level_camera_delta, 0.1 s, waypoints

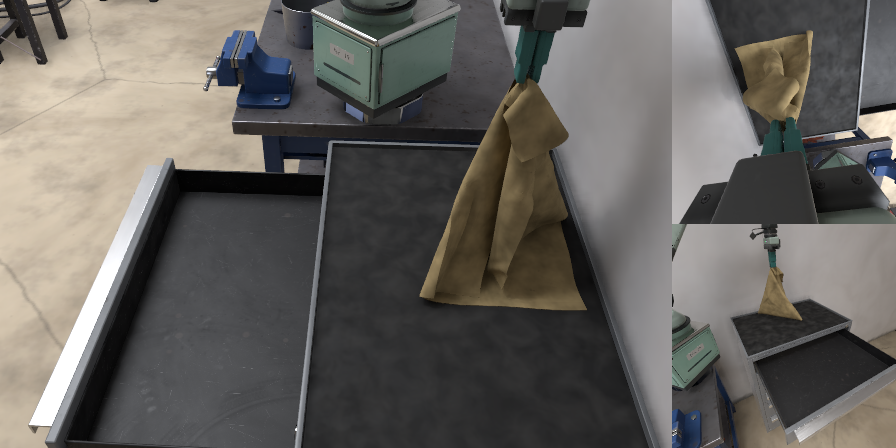R 254 409 733, 0 100 0, -100 0 6, 7. Camera 850, 0 68 73, 100 0 0

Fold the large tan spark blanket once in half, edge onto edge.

R496478500499499500499
